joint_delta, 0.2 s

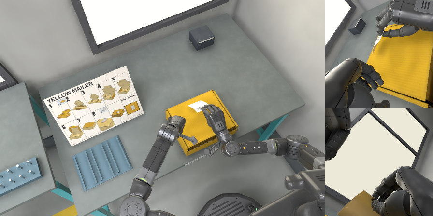R joints 42 17 -70 98 -62 -69 89, 565 -6 964, 93 0 -37, 37 0 93, 0, tips 15 41 123, 21 52 125, 4 51 125, -12 50 121, -28 49 110. L joints 87 48 -86 99 82 -54 7, 519 149 950, 0 0 -100, -70 71 0, 30, tips 15 -25 124, 21 -69 125, 4 -69 125, -12 -70 122, -28 -72 109. Torso joints 286. Base. Camera 90 389 2112, 44 -17 -88, -43 -90 -4

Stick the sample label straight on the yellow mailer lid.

R501501501497501502503500t501512495i499491496m500494497r500500500 L500496500495501499498501t500500500i500500500m500500500r500500500l500500500 B478505499
